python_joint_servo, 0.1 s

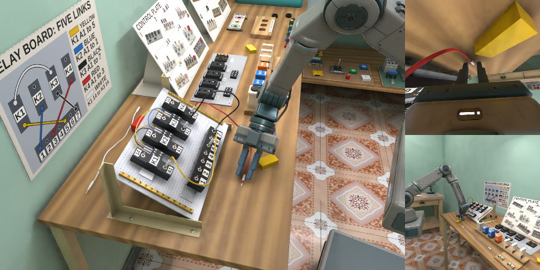R joints -24 52 -25 114 90 63 22, 515 189 19, 2 71 -71, -100 3 0, 20. Torso joints 528. Base. Camera 298 831 708, 36 -68 -64, -88 -47 -1
arm.servo_j([-0.424, 0.915, -0.434, 1.984, 1.564, 1.105, 0.389])
arm.gripper.move(0.020)
torso.move(0.528)
base.move(0.000, 0.000, 0.000)

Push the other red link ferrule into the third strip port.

arm.servo_j([-0.420, 0.926, -0.428, 1.982, 1.573, 1.102, 0.379])
